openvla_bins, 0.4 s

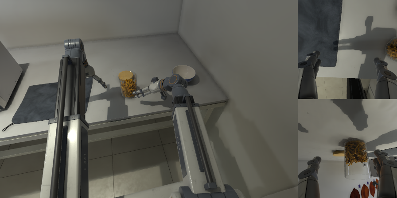R -24 -65 845, -61 2 79, -64 57 -51, 126, tips 0 -75 146, 12 74 147, -12 74 147. L -317 -60 818, 0 67 74, 98 -16 14, 126, tips 0 75 145, 12 -74 147, -12 -74 147. Camera 666, 0 -67 -74

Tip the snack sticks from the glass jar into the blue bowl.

112 133 127 142 109 133 255 128 128 128 128 128 128 128 128 128 128 128 128 128 128 128 255 128 128 128 128 128 128 128 128 128
